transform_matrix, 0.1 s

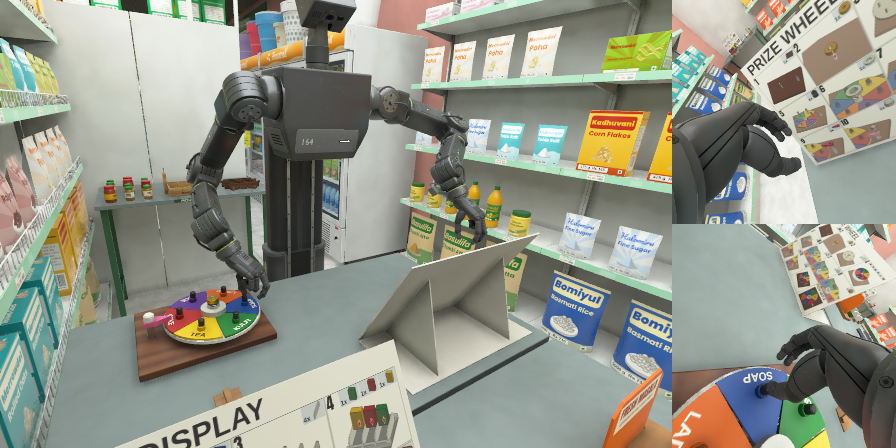R 193 -250 80, -1 -1 -100, 64 77 -2, 31, tips 13 18 104, 20 61 105, 5 61 105, -8 34 56, -18 33 50. L 377 322 202, 0 0 -100, -97 -26 0, 31, tips 13 -17 105, 20 -61 106, 6 -61 106, -9 -34 56, -18 -33 50. Base. Camera 970 -470 540, -81 49 -32, 50 86 3
right matrix: -0.766 0.642 -0.011 0.193 0.642 0.766 -0.015 -0.250 -0.001 -0.018 -1.000 0.080; gripper: 0.031; thumb: 0.013 0.018 0.104; index: 0.020 0.061 0.105; middle: 0.005 0.061 0.105; ring: -0.008 0.034 0.056; little: -0.018 0.033 0.050
left matrix: 0.259 -0.966 0.005 0.377 -0.966 -0.259 -0.004 0.322 0.005 -0.003 -1.000 0.202; gripper: 0.031; thumb: 0.013 -0.017 0.105; index: 0.020 -0.061 0.106; middle: 0.006 -0.061 0.106; ring: -0.009 -0.034 0.056; little: -0.018 -0.033 0.050
base: 0.000 0.000 0.000

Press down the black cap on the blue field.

right matrix: -0.767 0.642 -0.004 0.191 0.642 0.767 0.000 -0.250 0.003 -0.003 -1.000 0.071; thumb: 0.013 0.017 0.105
left matrix: 0.259 -0.966 0.004 0.377 -0.966 -0.259 -0.003 0.321 0.003 -0.003 -1.000 0.202; thumb: 0.013 -0.017 0.104; middle: 0.006 -0.062 0.106; little: -0.017 -0.033 0.050
